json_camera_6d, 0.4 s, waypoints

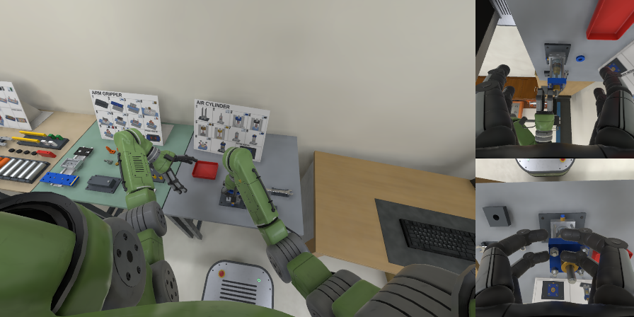R -2 152 749, -1 58 81, -99 -12 8, 15, tips 18 -15 130, 18 16 130, -18 15 131, -18 -16 131. L -217 71 745, 64 53 56, 15 -80 58, 126, tips 18 74 147, 18 -74 147, -18 -74 147, -18 74 147. Base. Camera 847, 0 -59 -81
{"right": {"position": [-0.002, 0.152, 0.749], "rotation": [-0.140, 0.803, -0.579, -0.990, -0.117, 0.078], "gripper": 0.015, "thumb": [0.018, -0.015, 0.130], "index": [0.018, 0.016, 0.130], "middle": [-0.018, 0.015, 0.131], "ring": [-0.018, -0.016, 0.131]}, "left": {"position": [-0.217, 0.071, 0.745], "rotation": [-0.757, 0.288, 0.587, 0.147, -0.801, 0.581], "gripper": 0.126, "thumb": [0.018, 0.074, 0.147], "index": [0.018, -0.074, 0.147], "middle": [-0.018, -0.074, 0.147], "ring": [-0.018, 0.074, 0.147]}, "base": [0.000, 0.000, 0.000]}

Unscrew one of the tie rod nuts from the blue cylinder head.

{"right": {"position": [-0.001, 0.151, 0.749], "rotation": [-0.140, 0.803, -0.579, -0.990, -0.115, 0.080], "gripper": 0.007, "thumb": [0.018, -0.010, 0.130], "index": [0.018, 0.011, 0.130], "middle": [-0.018, 0.010, 0.131], "ring": [-0.018, -0.011, 0.131]}, "left": {"position": [-0.217, 0.071, 0.745], "rotation": [-0.758, 0.286, 0.586, 0.147, -0.801, 0.581], "gripper": 0.126, "thumb": [0.018, 0.074, 0.147], "index": [0.018, -0.074, 0.147], "middle": [-0.018, -0.074, 0.147], "ring": [-0.018, 0.074, 0.147]}, "base": [0.000, 0.000, 0.000]}
